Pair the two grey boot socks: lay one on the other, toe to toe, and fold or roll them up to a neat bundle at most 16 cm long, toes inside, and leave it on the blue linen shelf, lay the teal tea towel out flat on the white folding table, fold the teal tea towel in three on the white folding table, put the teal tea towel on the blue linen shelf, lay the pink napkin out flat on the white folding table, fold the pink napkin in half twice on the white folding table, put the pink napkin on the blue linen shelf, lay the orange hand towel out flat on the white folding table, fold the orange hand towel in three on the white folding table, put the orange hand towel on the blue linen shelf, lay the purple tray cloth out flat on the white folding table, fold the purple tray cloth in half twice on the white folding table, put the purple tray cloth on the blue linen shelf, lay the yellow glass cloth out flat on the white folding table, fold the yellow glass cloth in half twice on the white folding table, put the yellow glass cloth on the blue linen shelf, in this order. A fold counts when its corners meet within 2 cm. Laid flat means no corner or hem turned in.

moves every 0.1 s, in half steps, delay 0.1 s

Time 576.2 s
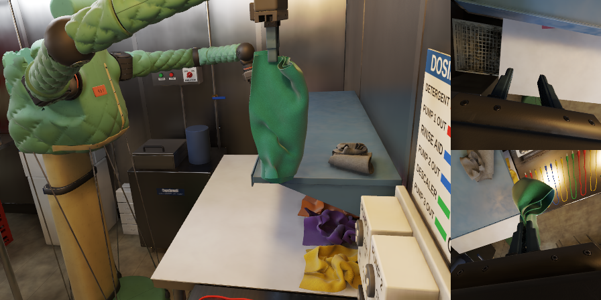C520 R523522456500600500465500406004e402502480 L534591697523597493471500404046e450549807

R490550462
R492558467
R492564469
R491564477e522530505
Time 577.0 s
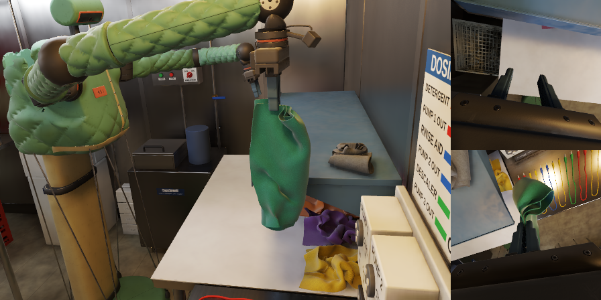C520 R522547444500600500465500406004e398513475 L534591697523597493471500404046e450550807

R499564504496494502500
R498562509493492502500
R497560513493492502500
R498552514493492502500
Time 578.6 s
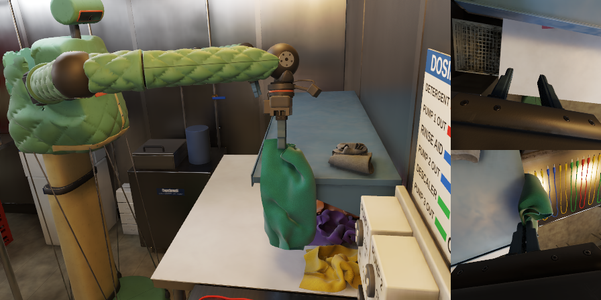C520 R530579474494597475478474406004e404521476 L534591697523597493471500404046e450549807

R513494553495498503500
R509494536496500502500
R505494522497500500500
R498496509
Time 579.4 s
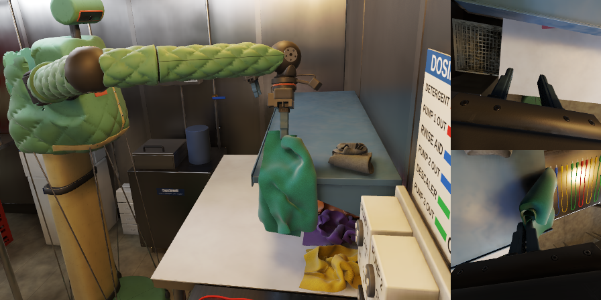C520 R533578486493595470479469407004e409520481 L534591697523597493471500404046e450549807

hold
hold
hold
hold
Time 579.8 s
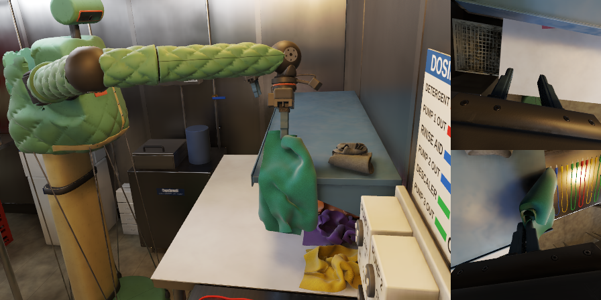C520 R533578487493595470479469407004e410520481 L534591697523597493471500404046e450549807

hold
hold
hold
hold
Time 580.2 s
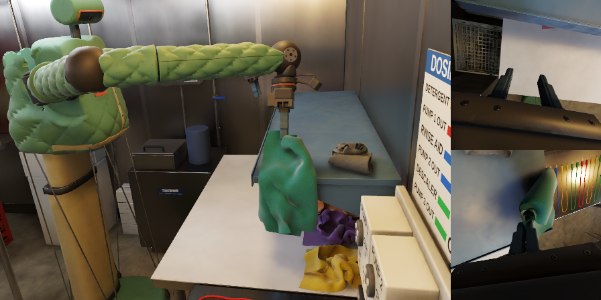C520 R533578486493595470479469407004e409520481 L534591697523597493471500404046e450549807

hold
hold
hold
hold
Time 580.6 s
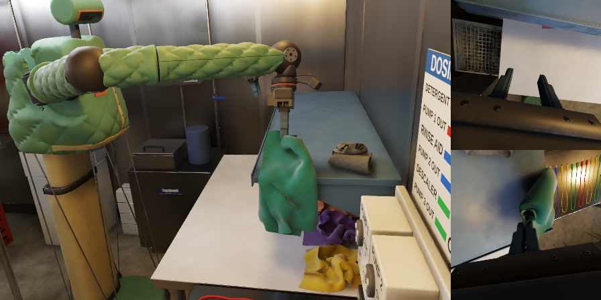C520 R533578487493595470479469407004e410520481 L534591697523597493471500404046e450549807

hold
hold
hold
hold
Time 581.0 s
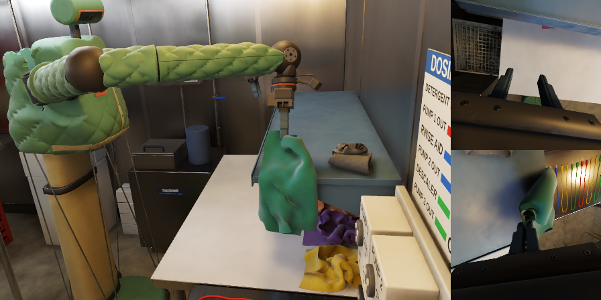C520 R533578486493595470479469407004e410520481 L534591697523597493471500404046e450549807

R499498504497500500500
R501498511494500500500e529498525
R500496521493500502500
R501494530490500502500
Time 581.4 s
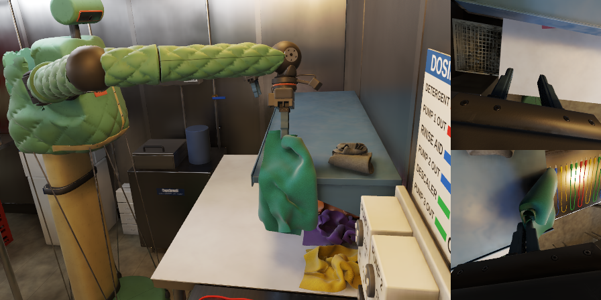C520 R533578488493595468479468408004e411519482 L534591697523597493471500404046e450549807

R503494537489500504500
R505496541487500502500
R506498545485500503500
R508500549485500503500
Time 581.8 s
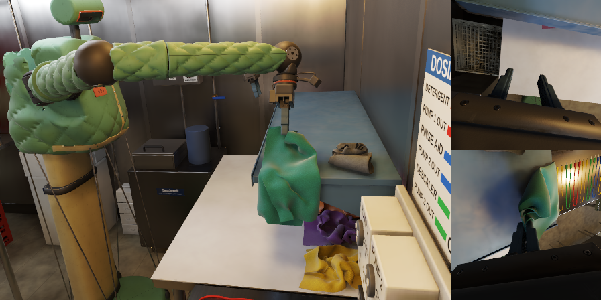C520 R535577495491592461480460411004e415516486 L534591697523597493471500404046e450549807

R509498547486500504500
R507496541486500504500
R506496539486500504500
R505496541486500504500
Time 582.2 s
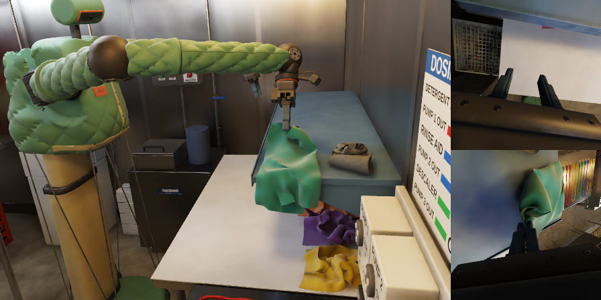C520 R537577506489586451481450416004e421515492 L534591697523597493471500404046e451549807

R505496541487500502500
R503498542486500501500
R504502545485500503500
R507504548483500504500
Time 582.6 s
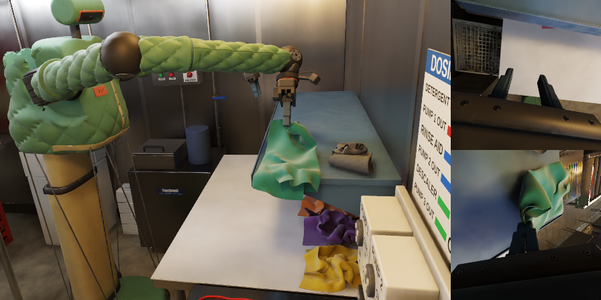C520 R539578515487581443482441421004e428513499 L534591697523597493471500404046e451549807

R508504549486500504500e554494569
R509504545487500502500e548482573
R506500539487500502500
R502500531490500502500
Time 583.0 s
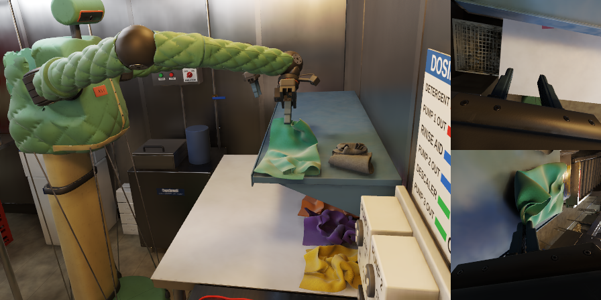C520 R542579526485574434484432428004e435509510 L534591697523597493471500404046e451549807

R499498520493500502500
R497500510496500502500
hold
R497498500
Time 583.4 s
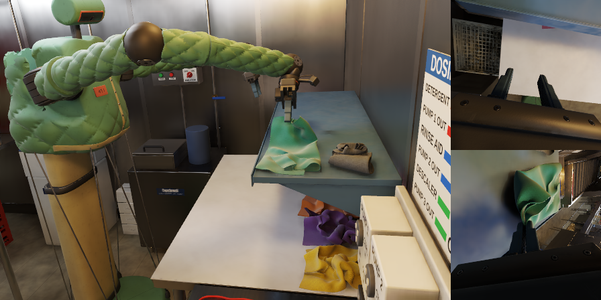C520 R542579531484569430485428432004e438509515 L534591697523597493471500404046e451549806

hold
hold
hold
hold
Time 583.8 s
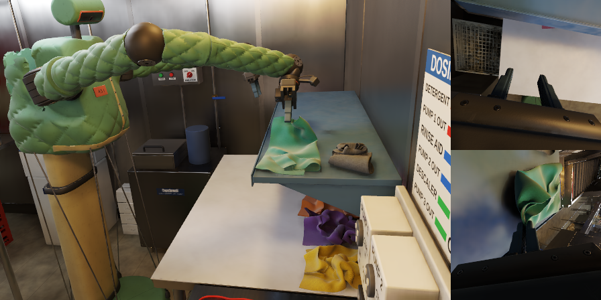C520 R543580531484569430485428432004e439509516 L534591697523597493471500404046e451549807

hold
hold
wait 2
R497500503497500500500
R498504506
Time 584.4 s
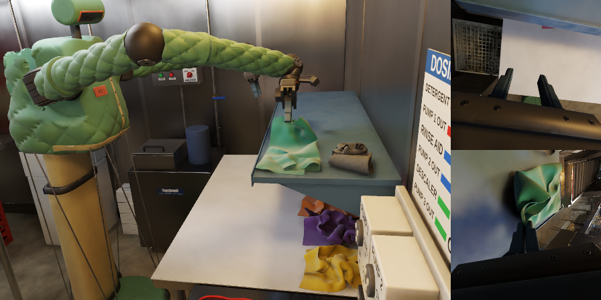C520 R543580531484569430485428432004e439509516 L534591697523597493471500404046e451549807

R500510513496500499500
R501516517494500500500
R502520520494500500500
R504520520494500500500
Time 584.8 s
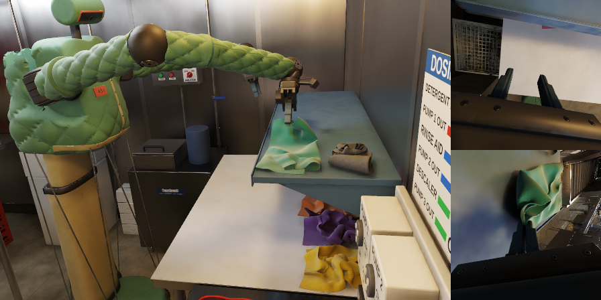C520 R543582534483567428485426434004e441510518 L534591697523597493471500404046e451549807

R504518517
R503518515496498502500
R501520514
R498520514497500500500
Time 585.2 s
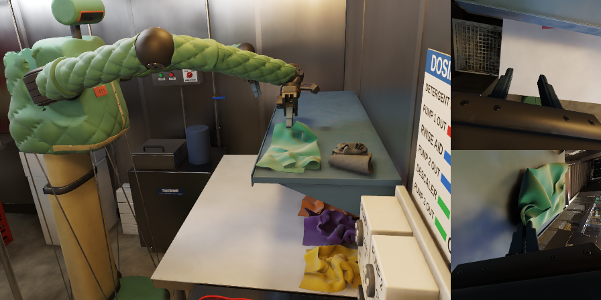C520 R545587538483565426486424437004e444513522 L534591697523597493471500404046e451549807

R498516509
R498510506
hold
R497498500
